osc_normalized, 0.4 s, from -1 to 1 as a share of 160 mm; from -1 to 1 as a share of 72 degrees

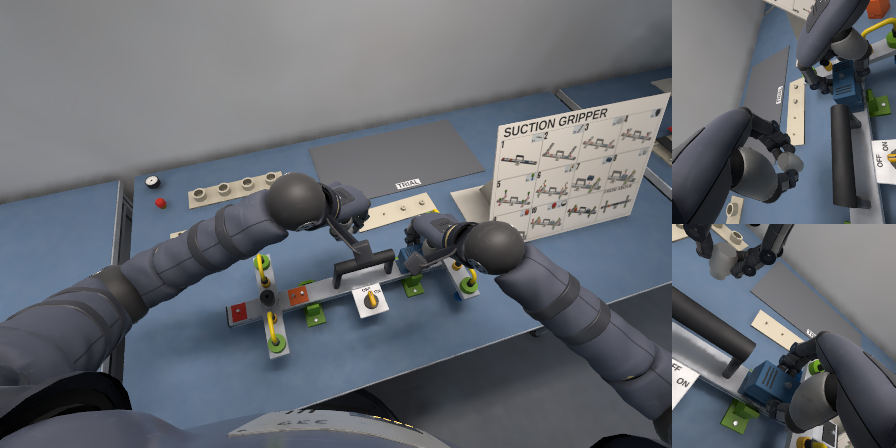R 438 -129 119, 0 0 -100, 92 39 0, 28, tips 15 24 124, 23 68 125, 7 68 125, -10 43 56, -22 42 51. L 440 21 176, 6 8 -100, -80 61 0, 15, tips 14 -33 124, 24 -63 125, 6 -62 125, -10 -43 56, -22 -41 51. Base. Head 6 57. Camera 120 7 691, 54 6 -84, 10 -99 0

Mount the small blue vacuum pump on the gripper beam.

[0.011, 0.007, -0.047, 0.000, 0.000, 0.000, 0.71, 0.000, 0.000, 0.000, 0.000, 0.000, 0.000, 0.000, 0.000, 0.000, 0.000, 0.000, 0.000, 0.000, 0.000, 0.000, 0.000, 0.000, 0.000, 0.000, 0.000, 0.000, 1.00, 0.000, 0.000, 0.000, 0.000, 0.000, 0.000, 0.000, 0.000, 0.000, 0.000, 0.000, 0.000, 0.000, 0.000, 0.000, 0.000, 0.000, 0.000, 0.000, 0.000]
